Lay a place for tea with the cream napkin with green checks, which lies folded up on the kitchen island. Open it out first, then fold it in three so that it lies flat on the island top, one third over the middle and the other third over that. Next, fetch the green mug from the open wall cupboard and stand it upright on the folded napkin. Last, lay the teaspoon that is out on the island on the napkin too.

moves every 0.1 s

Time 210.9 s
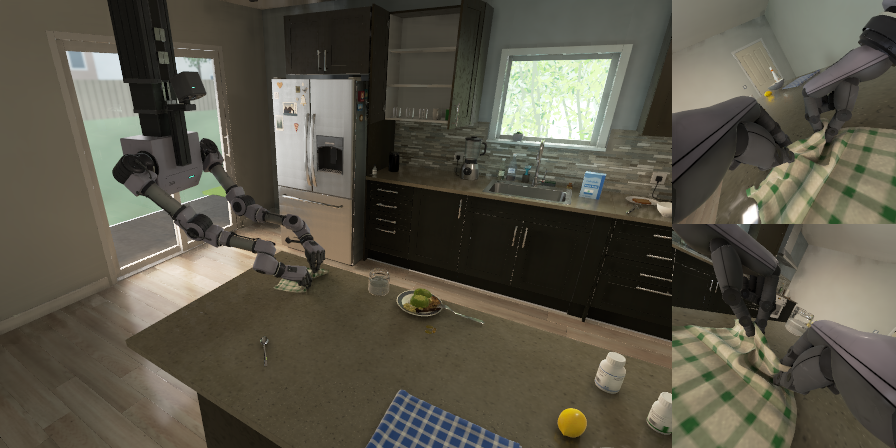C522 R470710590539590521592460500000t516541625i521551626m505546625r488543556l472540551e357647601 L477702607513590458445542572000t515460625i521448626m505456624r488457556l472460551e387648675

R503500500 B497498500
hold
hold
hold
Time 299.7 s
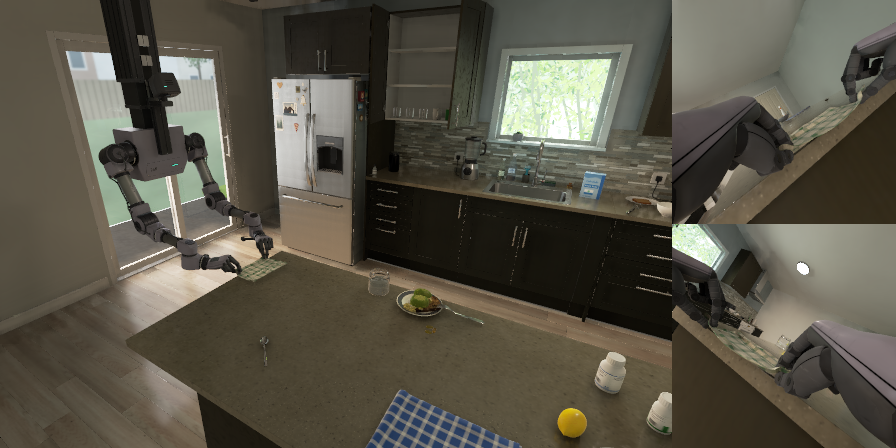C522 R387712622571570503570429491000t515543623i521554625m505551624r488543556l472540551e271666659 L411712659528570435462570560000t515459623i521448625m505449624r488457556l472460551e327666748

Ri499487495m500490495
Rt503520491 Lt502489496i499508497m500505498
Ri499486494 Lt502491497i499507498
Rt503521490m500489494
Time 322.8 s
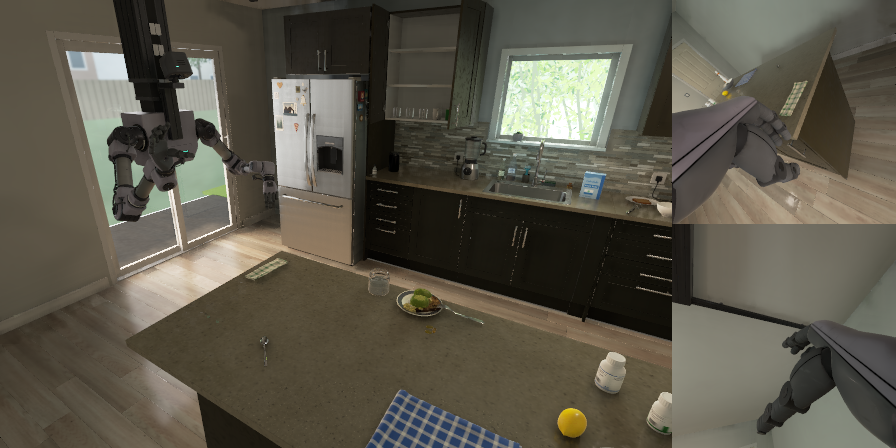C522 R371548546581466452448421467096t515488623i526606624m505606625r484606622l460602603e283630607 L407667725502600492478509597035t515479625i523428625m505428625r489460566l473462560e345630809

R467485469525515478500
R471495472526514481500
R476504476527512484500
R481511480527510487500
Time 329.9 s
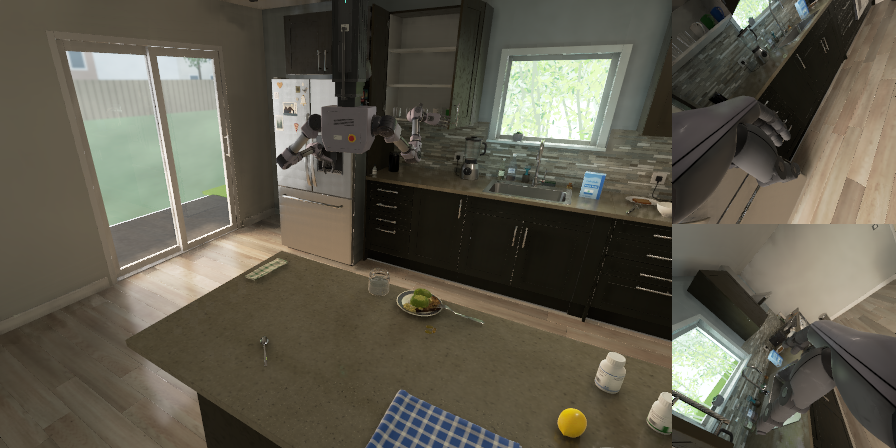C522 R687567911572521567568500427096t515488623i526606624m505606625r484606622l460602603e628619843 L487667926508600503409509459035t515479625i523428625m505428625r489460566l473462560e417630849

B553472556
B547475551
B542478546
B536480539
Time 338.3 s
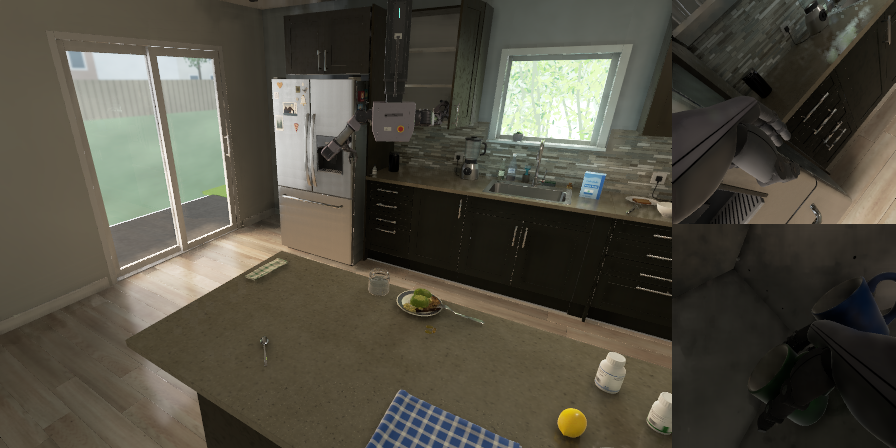C522 R763571999531521593595500469096t515490624i526603625m505604625r484604622l461601604e697576986 L537667999507600505422509438035t515479625i523428625m505428625r489460566l473462560e488630922

hold
hold
Rt500505501i499494501m500497500r500496500l500499501
Rt500506501i499493501m500495500r500495500l500498501
Ri499494501m500495500r500495500
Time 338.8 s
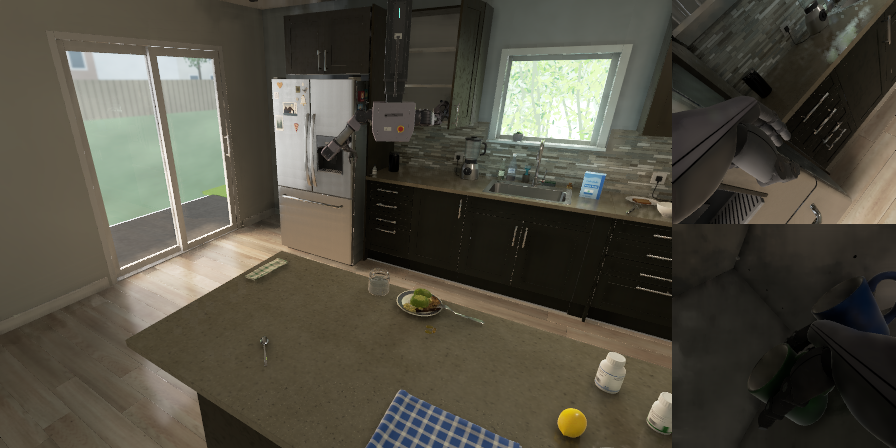C522 R763571999531521593595500468091t515493624i525598626m505601625r484601622l461599605e698575987 L537667999507600505422509438035t515479625i523428625m505428625r489460566l473462560e488630922

Rt500503500i500496500m500495500r500495500l501496502
Rt500497500i500496500m500495500r500495500l501495502
Rm500495500r500495500
Ri500497500m500495500r500495500l501497501
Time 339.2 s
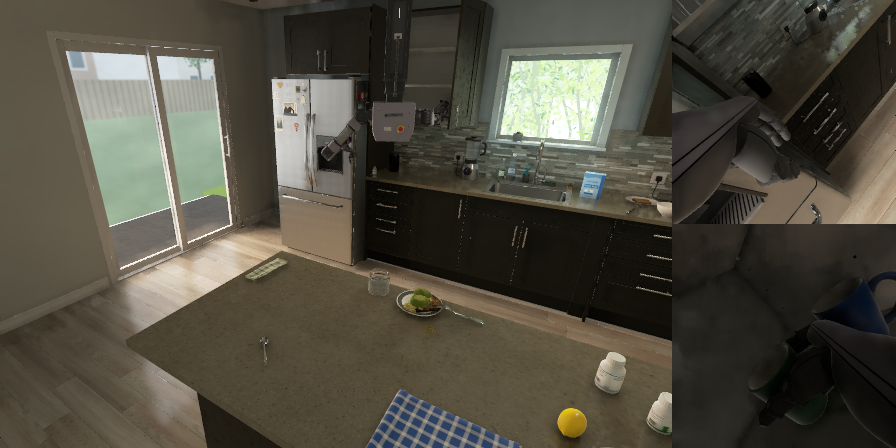C522 R763571999531521593595500468085t515493625i525593626m505595625r485594622l462593607e697576987 L537667999507600505422509438035t515479625i523428625m505428625r489460566l473462560e488630922

Ri500497500m500495500r500495500l500498501
Ri500496500m500495500r500495500l501495502
Rt500501500i500501500m500499500r500496500
Rt500509502i500498500m500499500l501496501
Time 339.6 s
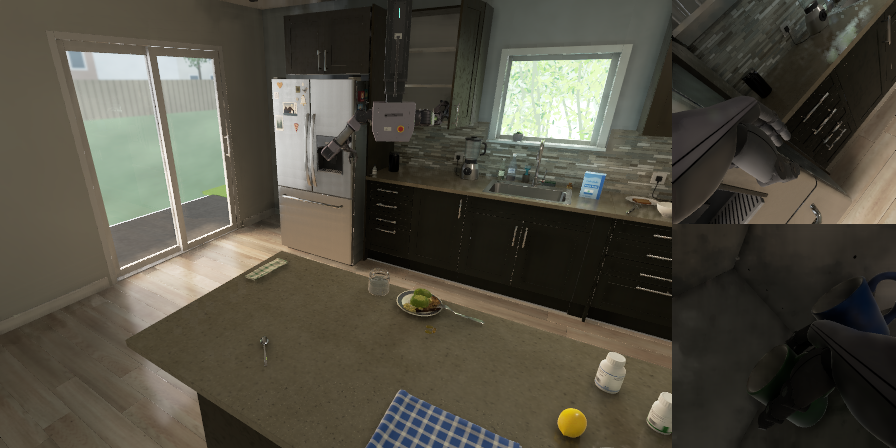C522 R763571999531521593595500468083t515492624i524590626m505590625r485589621l463589609e698575987 L537667999507600505422509438035t515479625i523428625m505428625r489460566l473462560e488630922

Rt500519503i500493500m500497499
Rt501529502i499486500m500493499r500496500l500499500
Rt501527501i499486500m500492500r500495500l500499500
Rt501526500i499485500m500492500l500498500
hold
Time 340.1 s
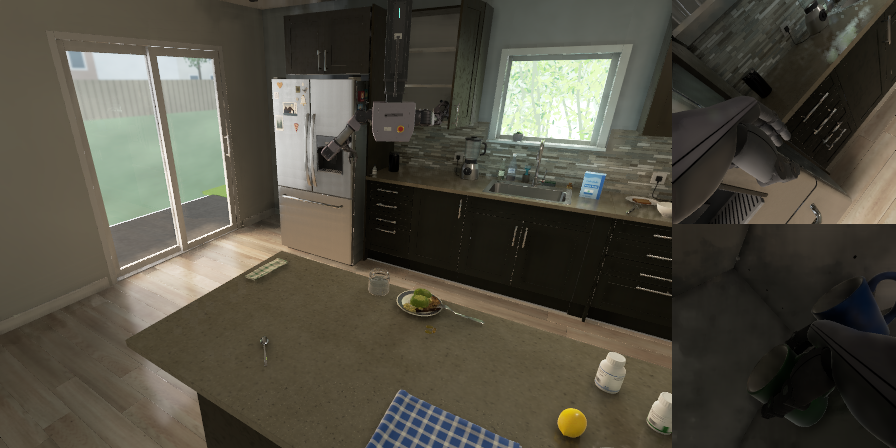C522 R763571999531521593595500468072t515501626i524588626m505589625r486588622l464585610e697576987 L537667999507600505422509438035t515479625i523428625m505428625r489460566l473462560e488630922

Rm500492499
Rr500495500
hold
hold
hold
R501500500
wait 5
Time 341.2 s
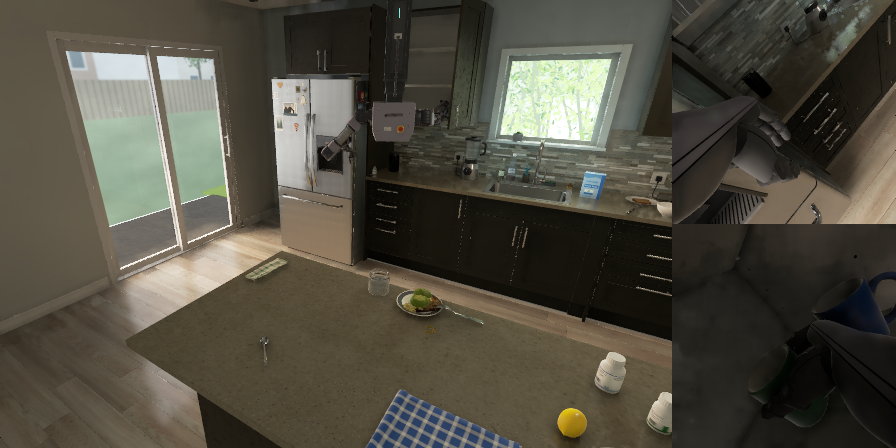C522 R763571999531521593595500468072t515501626i524588626m505588625r486588622l464585610e698575987 L537667999507600505422509438035t515479625i523428625m505428625r489460566l473462560e488630922

hold
R500496499
R499491497
R497487493
R493487489500501500500t504526500
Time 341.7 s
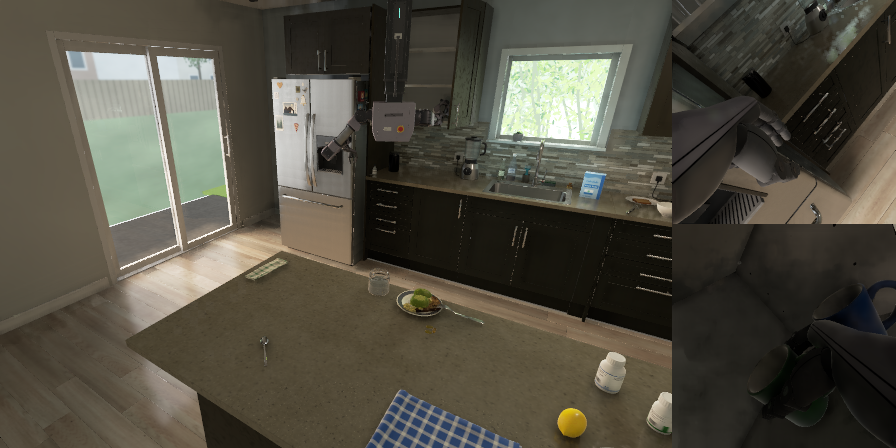C522 R762568999531521593595500468072t514501626i524588626m505588625r486588622l464585610e698578986 L537667999507600505422509438035t515479625i523428625m505428625r489460566l473462560e488630922

R490491483500502500500
R488494480501503500500
R486497477501504500500
R485497476500504500500
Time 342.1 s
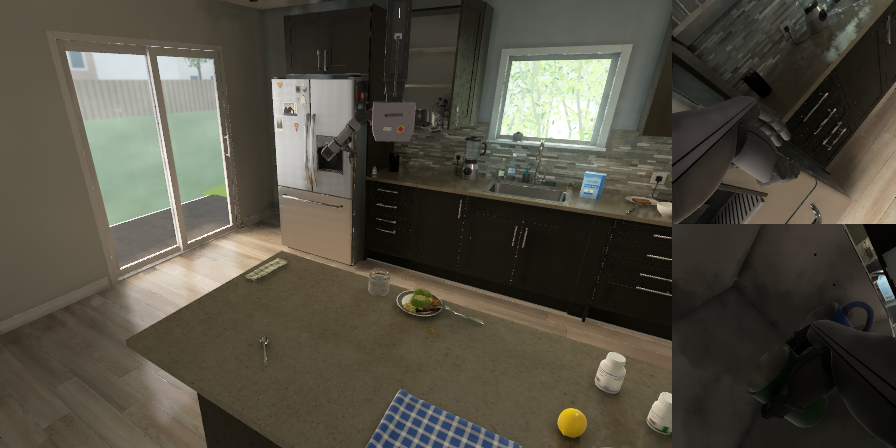C522 R757566999535521591593500464072t515501626i524588626m505588625r486587622l464585610e699591982 L537667999507600505422508438035t515479625i523428625m505428625r489460566l473462560e488630922

R483498472500505500500
R482498470500506500500
R481499469500506500500
R480498468500506500500
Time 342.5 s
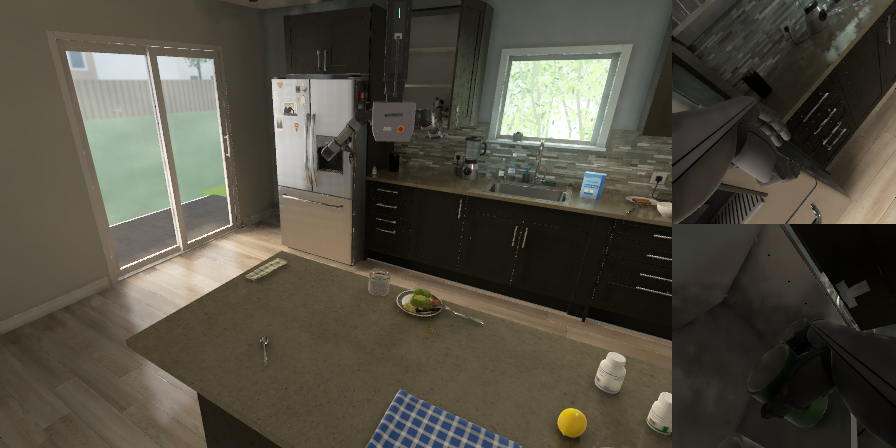C522 R750565999542521588590500457072t515501626i524588626m505588625r486587622l464585610e698603978 L537667999507600505422508438035t515479625i523428625m505428625r489460566l473462560e488630922

R479499466500506499500
R477499463501505500500
R476500463500505500500
R477499464500505500500
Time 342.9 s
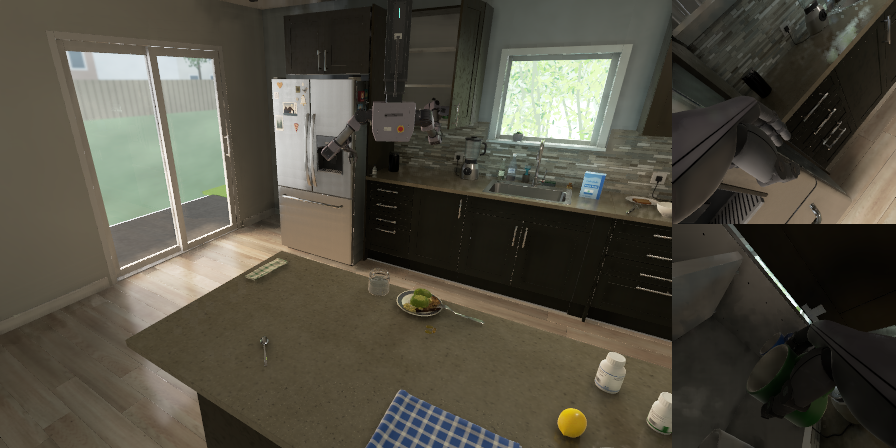C522 R740565999549521585587500450072t515501626i524588626m505588625r486587622l464585610e696613973 L537667999507600505422508438035t515479625i523428625m505428625r489460566l473462560e488630922

R480499470500504500500
R486499478500503500500
R494499490
R499499497
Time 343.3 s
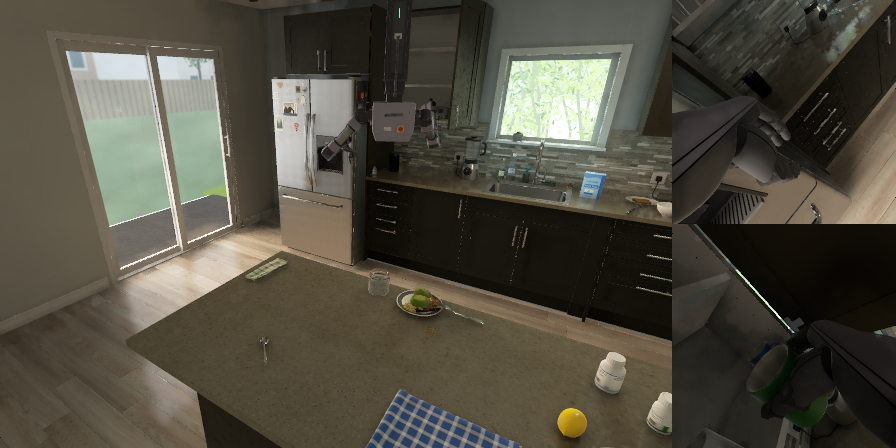C522 R734565999552521583585500447072t515501626i524588626m505588625r486587622l464585610e693618970 L537667999507600505422508438035t515479625i523428625m505428625r489460566l473462560e488630922

hold
hold
B499500500
B495502500
B488505500
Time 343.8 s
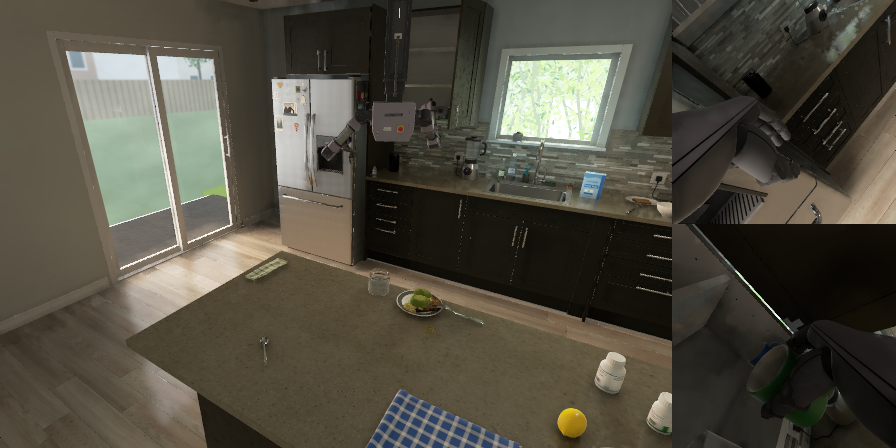C522 R734565999552521583585500447072t515501626i524588626m505588625r486587622l464585610e693618970 L537667999507600505422509438035t515479625i523428625m505428625r489460566l473462560e488630921

B480509500
B472513500
Rt501525500 B464517501
B457519501
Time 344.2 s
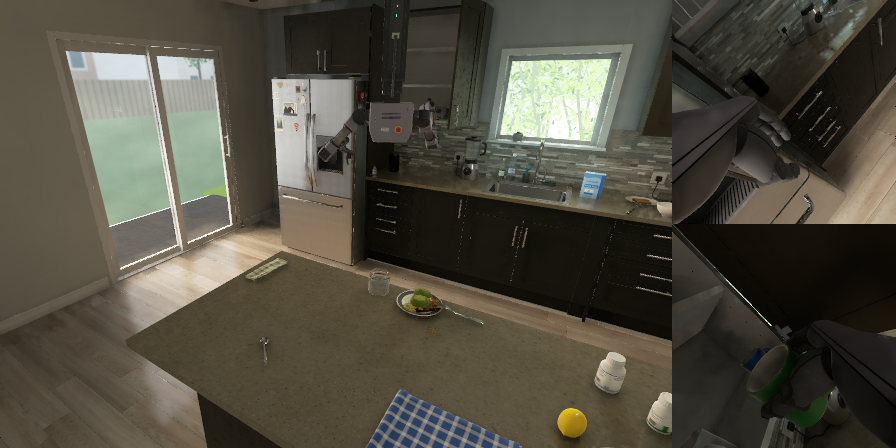C522 R727565999552521583585500447072t515501626i524588626m505588625r486587622l464585610e687618959 L530667999507600505422508438035t515479625i523428625m505428625r489460566l473462560e481630911

B450522500
B445524500
B441526501
B438527501
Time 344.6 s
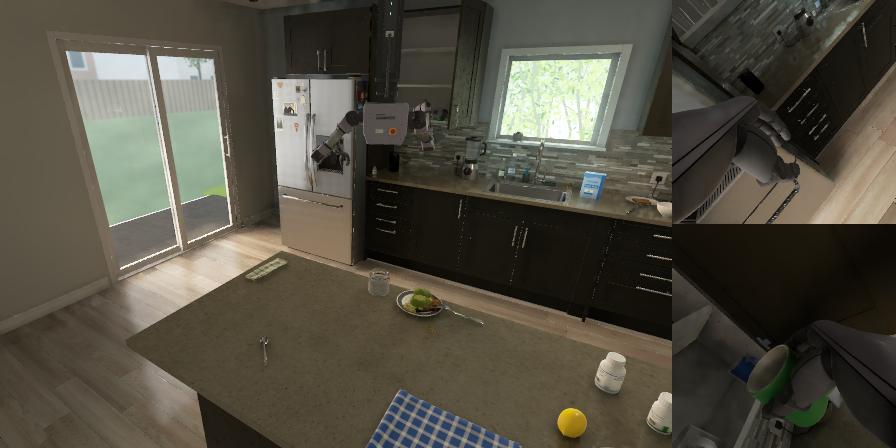C522 R714565999552521583585500447072t514501626i524588626m505588625r486587622l464585610e674618937 L517666981507600505422509438035t515479625i523428625m505428625r489460566l473462560e469630889

B437528500
Rt503526500i499487499 B436529500
B435529501
B437528501
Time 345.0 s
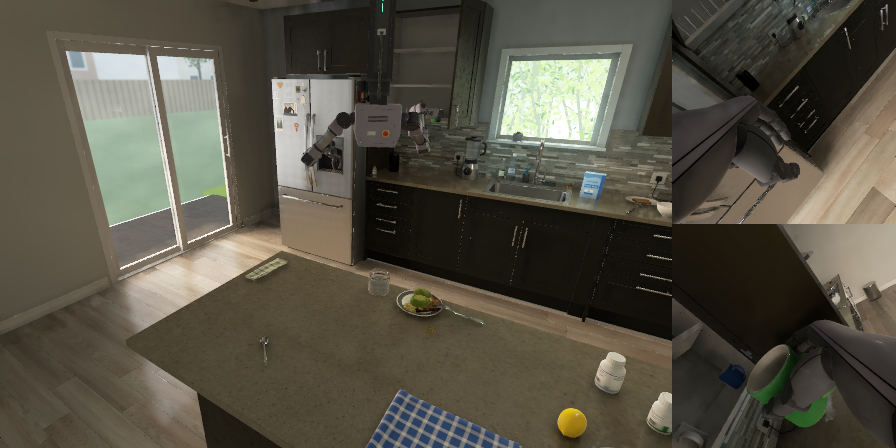C522 R699565992552521583585500447072t514501626i524588626m505588625r486587622l464585610e658618911 L502667955507600505422508438035t515479625i523428625m505428625r489460566l473462560e453630862

B441526501
B444524500
B447523500
B453521501
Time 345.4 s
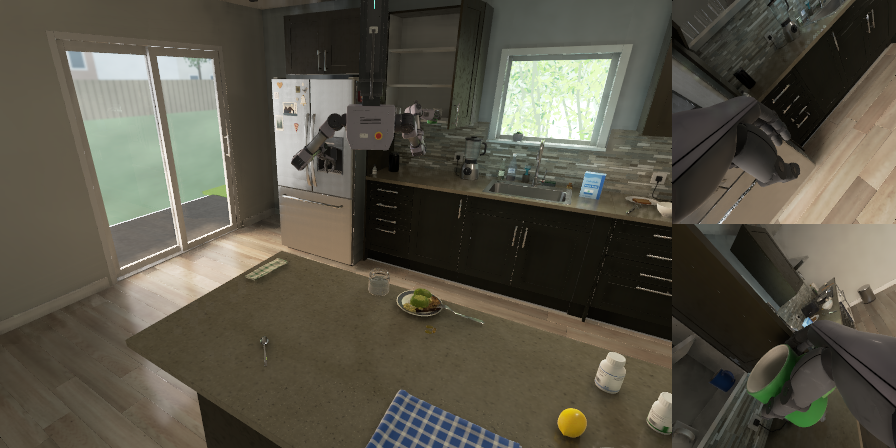C522 R685565969552521583585500447072t514501626i524588626m505588625r486587622l464585610e645618888 L488667931507600505422508438035t515479625i523428625m505428625r489460566l473462560e440630839

B460518501
B467515500
B475511500
B482508500
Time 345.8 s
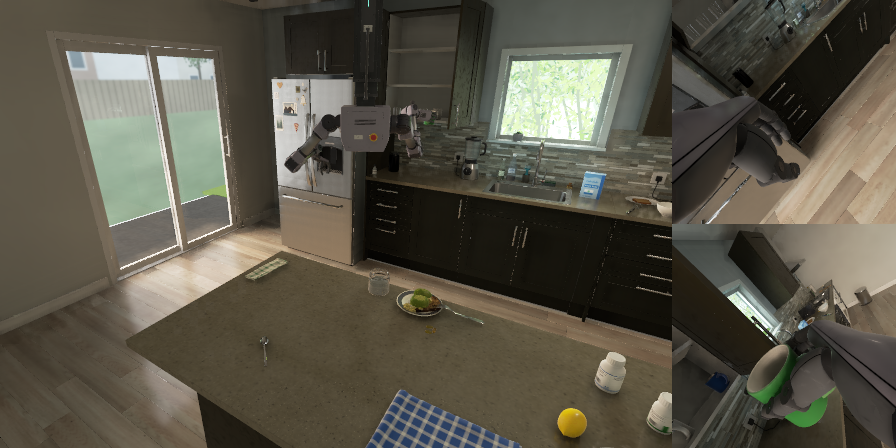C522 R677565955551521583585500447072t514501626i524588626m505588625r486587622l464585610e637618875 L480667917507600505422509437035t515479625i523428625m505428625r489460566l473462560e432630825

R500499501 B491504500
B498501499
Rt504525500r500495500 B500499497
B500499492
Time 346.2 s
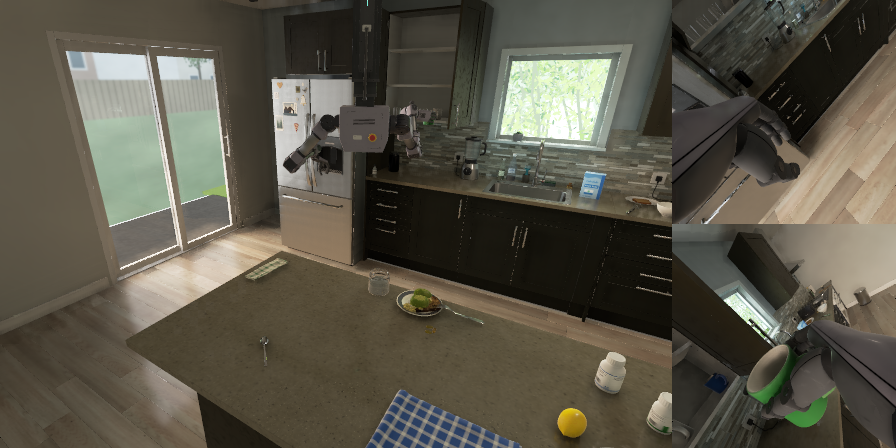C522 R676565953552521583585500447072t515501626i524588626m505588625r486587622l464585610e636618872 L479666916507600505422509438035t515479625i523428625m505428625r489460566l473462560e431630823

B499499488
B499499484
B499499480
B500499476
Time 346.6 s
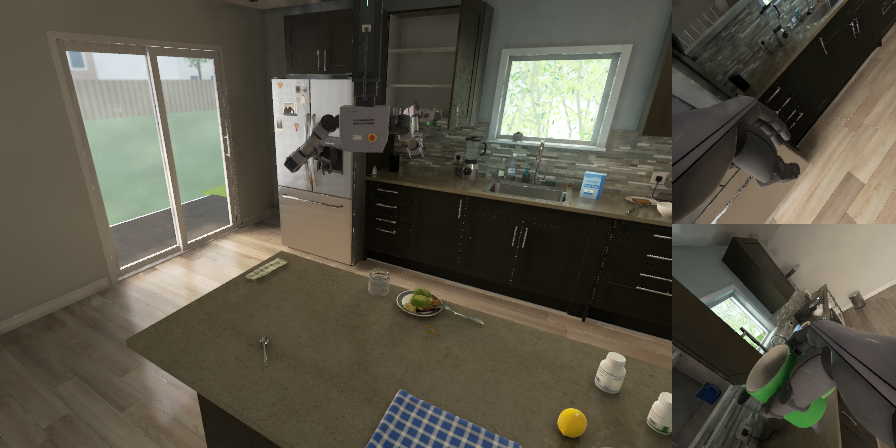C522 R683565946556521580582500443072t516501626i524588625m505588625r486587622l464585610e639618867 L485667918507600505419508441035t515479625i523428625m505428625r489460566l473462560e432630828

Rt501525500i499486500r500496500 B499499473
B499498469
B499497465
B499497462
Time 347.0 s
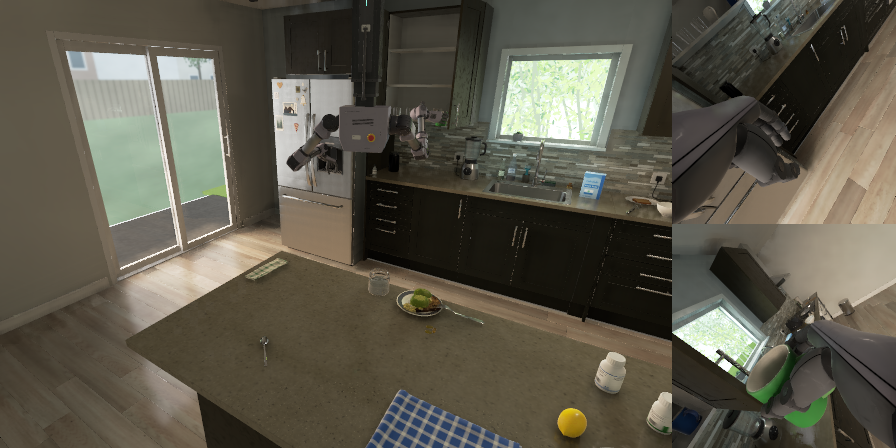C522 R696565933563521575577500436072t515501626i524588626m505588625r486587622l464585610e645618858 L496667923507600504414508449035t515479625i523428625m505428625r489460566l473462560e435630838

B499497459
B499497455
B499497452
B499497448
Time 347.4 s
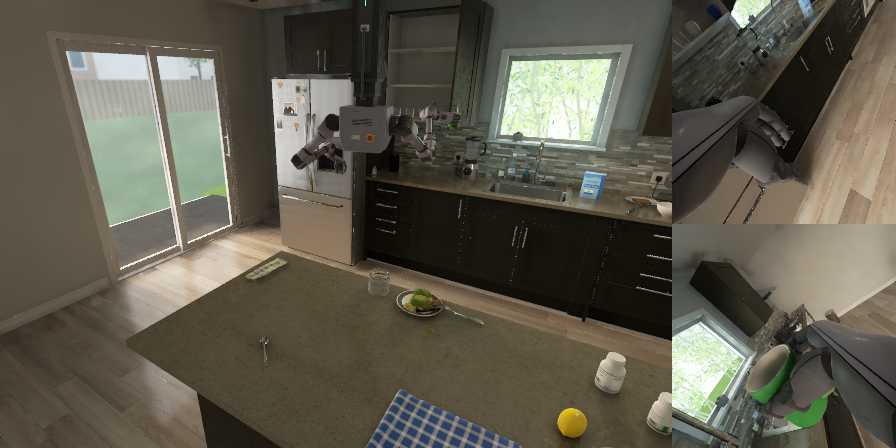C522 R712565911572521566568500427072t515501626i524588626m505588625r486587622l464585610e652618844 L513667927508600503408508461035t515479625i523428625m505428625r489460566l473462560e441630851

B498496444
B498496442
B498496439
B499496436
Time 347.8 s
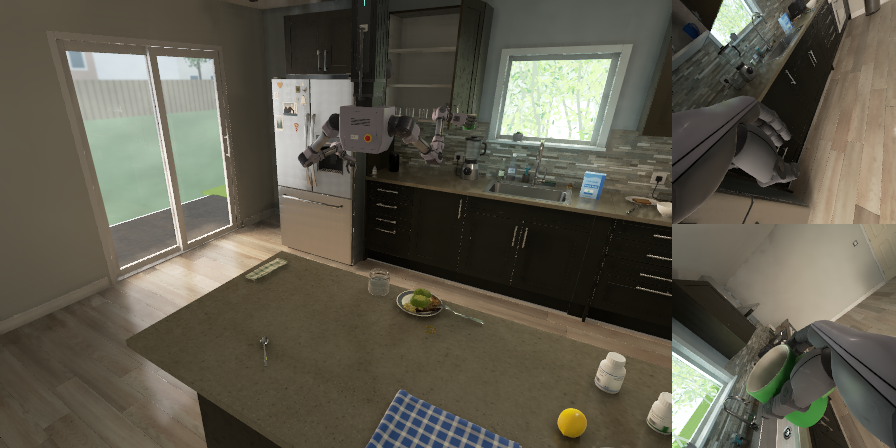C522 R727565884581521555556500417072t515501626i524588626m505588625r486587622l464585610e658618823 L532667930508600502404508475035t515479625i523428625m505428625r489460566l473462560e452630867

B499495433
B498495430
B498495428
B498495426
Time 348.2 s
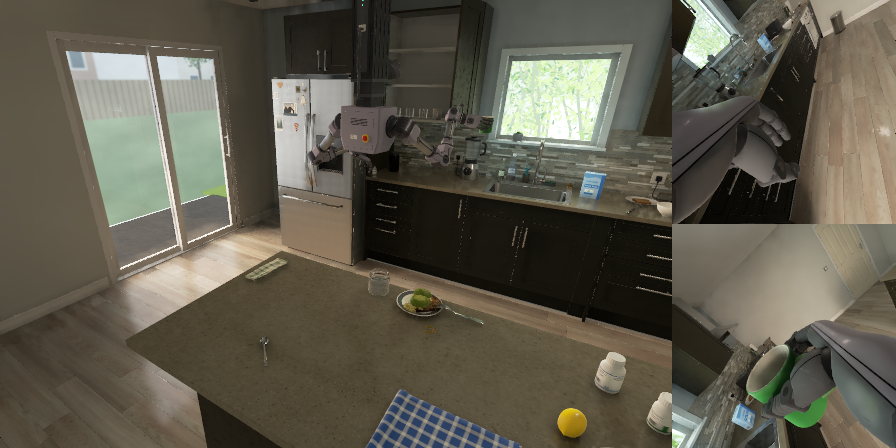C522 R740565844590521538538500408072t515501626i524588626m505588625r486587622l464585610e661618799 L559667929508600500400508495035t515479625i523428625m505428625r489460566l473462560e468630884

B498495423
B498495423
R500499500500501500500 B498494422
R500499500 B498494418
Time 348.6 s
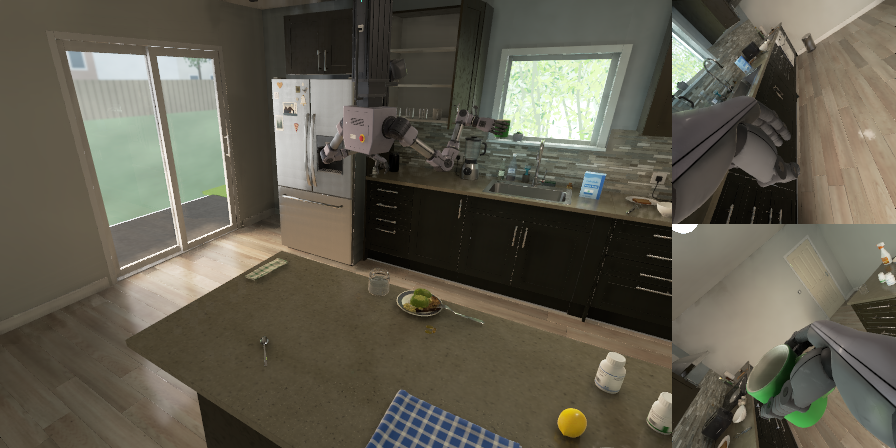C522 R745565791597521513513500401072t515501626i524588626m505588625r486587622l464585610e658618771 L591667920508600498402508520035t515479625i523428625m505428625r489460566l473462560e489630898

B497494416
B497494414
B497494414
B498495414
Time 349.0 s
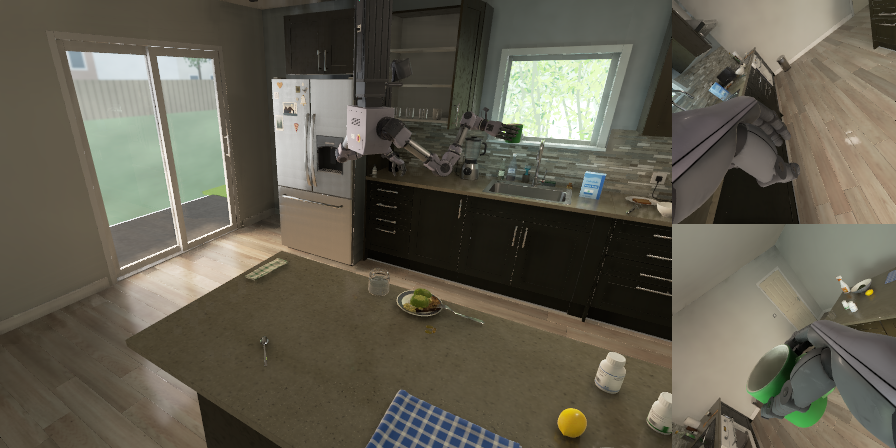C522 R737565739597521488487500401072t515501626i524588626m505588625r486587622l464585610e647618742 L620667902507600496411508544035t515479625i523428625m505428625r489460566l473462560e516630907

B498495414
B498494412
B497494410
B497494410
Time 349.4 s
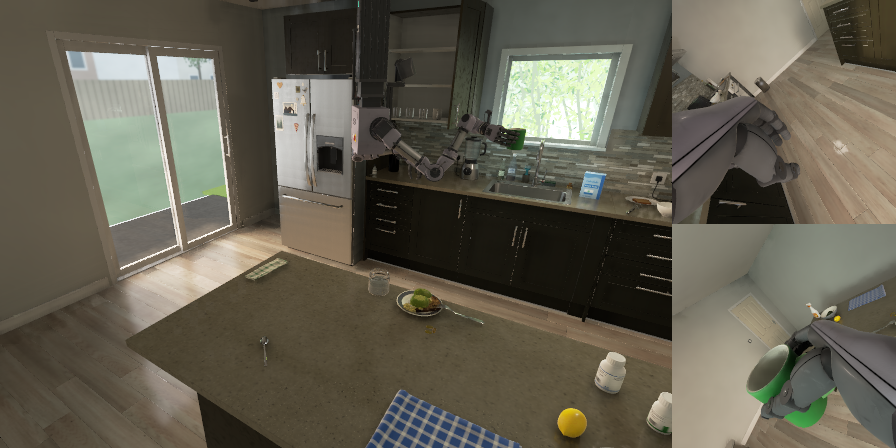C522 R715565690590521463462500408072t515501626i524588626m505588625r486587622l464585610e628618716 L645667878506600494426508566035t515479625i523428625m505428625r489460566l473462560e545630910

B498494412
B498494411
Rt501525500i500486500r500496500 B498494411
B497494413
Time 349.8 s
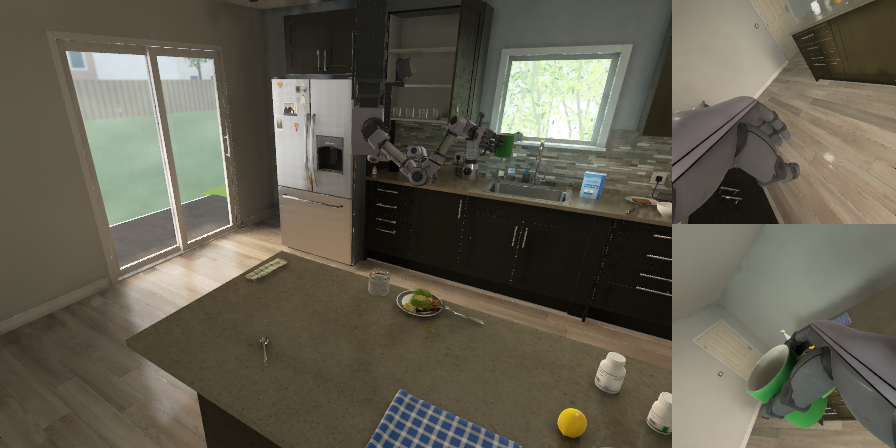C522 R680565648578521440439500421072t515501626i524588626m505588625r486587622l464585610e603618696 L662667847504600493445508583035t515479625i523428625m505428625r489460566l473462560e574630904

B497494411
B498494414
B498494412
B498494415
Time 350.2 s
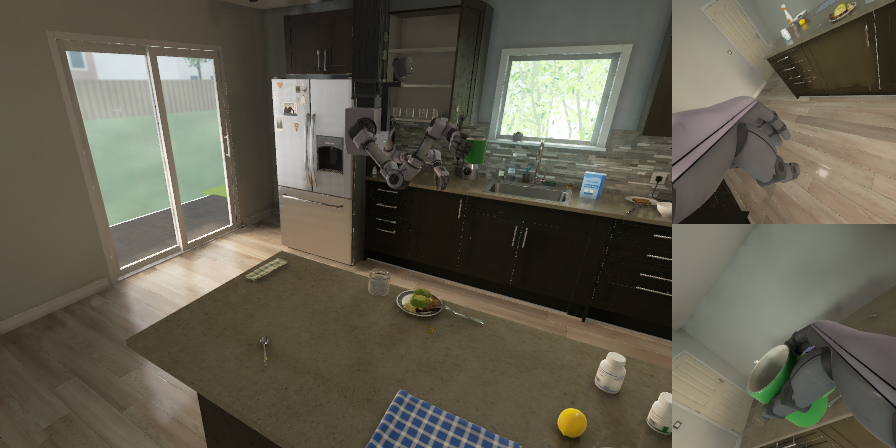C522 R636565616559521422420500439072t514501626i524588626m505588625r486587622l464585610e574618683 L670667814503600492469508595035t515479625i523428625m505428625r489460566l473462560e601630892

B497494415
B497494418
B498495418
B498495420
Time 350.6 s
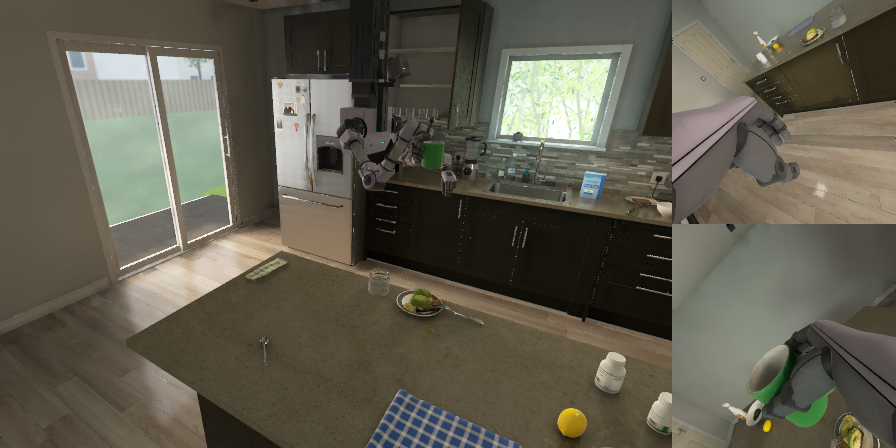C522 R587565598538521410408500461072t514501626i524588626m505588625r486587622l464585610e544618678 L670667781500600492494508599035t515479625i523428625m505428625r489460566l473462560e622630873

B498495423
B498494423
Rt504525500i500487499m500493500r499496500 B498495426
B498495431
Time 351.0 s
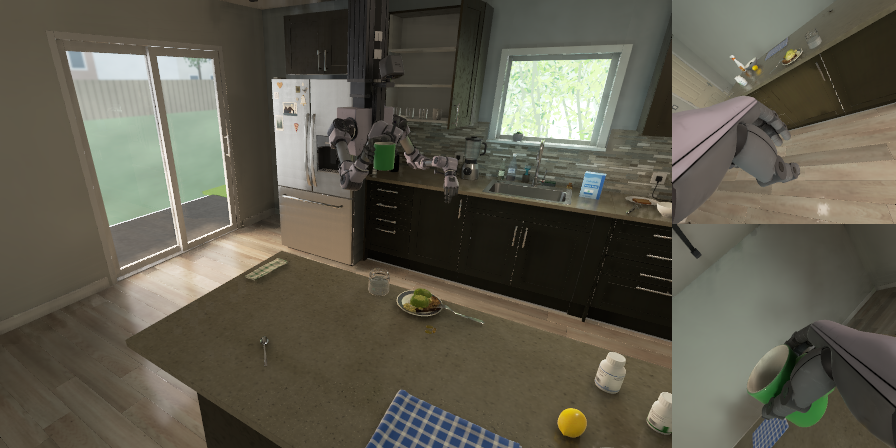C522 R546565593519521404402500480072t514501626i524588626m505588625r486587622l464585610e517618680 L663667755499600492514508599035t515479625i523428625m505428625r489460566l473462560e637630853

B498496433
B498496435
B499496437
B499496440
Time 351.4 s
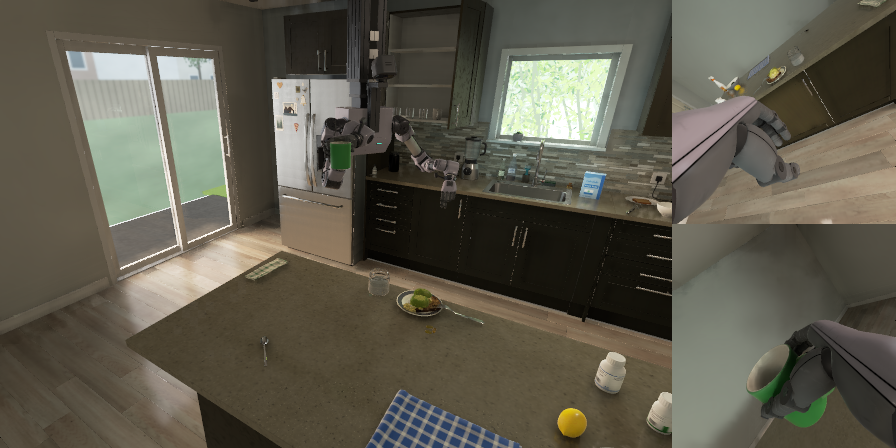C522 R500565596497521402400500503072t515501626i524588625m505588626r486587622l464585610e494618686 L651667729497600492535508593035t515479625i523428625m505428625r489460566l473462560e646630833

B499496443
B498496447
B498496450
B499496452
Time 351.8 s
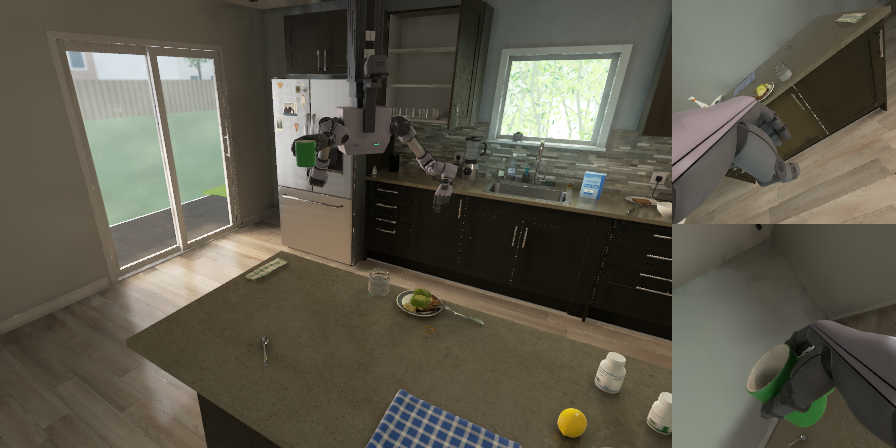C522 R467565606481521404402500519072t515501626i524588625m505588626r486587622l464585610e476618695 L638667711496600493550508586035t515479625i523428625m505428625r489460566l473462560e650630815

B499497456
B499498458
B499498462
Rt501525500i500486500r499496500 B499497466
